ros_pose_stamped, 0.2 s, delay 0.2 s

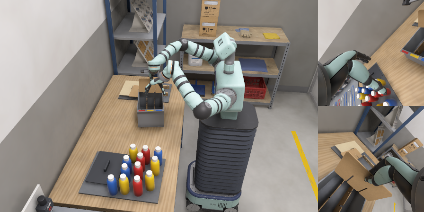R 536 -76 286, 9 1 -100, 13 -99 0, 0, tips 12 33 104, 16 44 106, 4 44 105. L 450 275 422, 0 0 -100, -100 0 0, 81, tips 13 10 103, 18 -89 104, 3 -90 105. Base. Camera 246 1574 1307, 11 -79 -60, -99 -13 -1
right_pose: {position: {x: 0.5356, y: -0.0761, z: 0.2860}, orientation: {x: -0.997, y: -0.065, z: -0.044, w: 0.003}}
right_gripper: {position: 0.0000}
right_thumb: {thumb_x: 0.0123, thumb_y: 0.0334, thumb_z: 0.1042}
right_index: {index_x: 0.0159, index_y: 0.0438, index_z: 0.1058}
right_middle: {middle_x: 0.0039, middle_y: 0.0440, middle_z: 0.1050}
left_pose: {position: {x: 0.4499, y: 0.2748, z: 0.4220}, orientation: {x: 0.707, y: -0.707, z: 0.002, w: 0.001}}
left_gripper: {position: 0.0806}
left_thumb: {thumb_x: 0.0127, thumb_y: 0.0103, thumb_z: 0.1033}
left_index: {index_x: 0.0178, index_y: -0.0890, index_z: 0.1043}
left_middle: {middle_x: 0.0034, middle_y: -0.0895, middle_z: 0.1052}
base: {forward: 0.0000, left: 0.0000, turn_left: 0.000}

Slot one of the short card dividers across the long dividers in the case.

right_pose: {position: {x: 0.5373, y: -0.0744, z: 0.2794}, orientation: {x: -0.997, y: -0.059, z: -0.047, w: 0.000}}
right_gripper: {position: 0.0006}
right_thumb: {thumb_x: 0.0137, thumb_y: 0.0483, thumb_z: 0.0983}
right_index: {index_x: 0.0163, index_y: 0.0336, index_z: 0.1014}
right_middle: {middle_x: 0.0036, middle_y: 0.0389, middle_z: 0.1025}
left_pose: {position: {x: 0.4498, y: 0.2730, z: 0.4224}, orientation: {x: 0.707, y: -0.707, z: 0.002, w: 0.001}}
